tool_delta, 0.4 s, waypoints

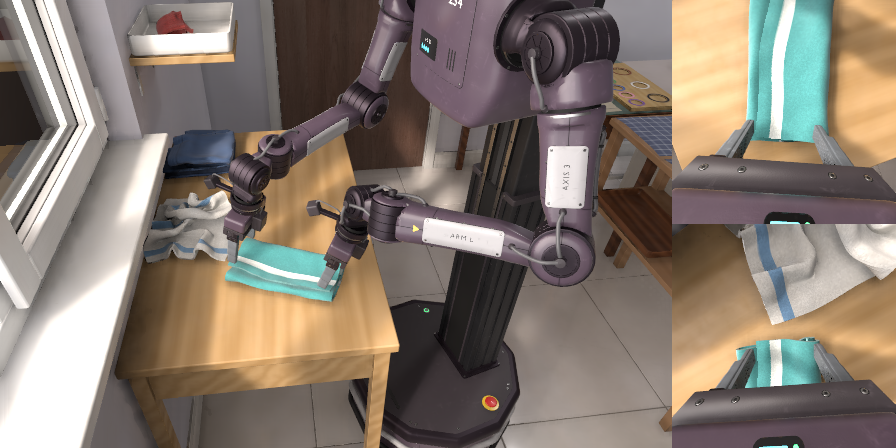R -212 766 856, -20 98 7, 32 0 95, 80. L -9 768 782, -33 94 11, 31 0 95, 80. Base. Camera 1577, 0 64 77, 100 0 0

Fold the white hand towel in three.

R505499474501502498495 L518494476501500499494 B500500500
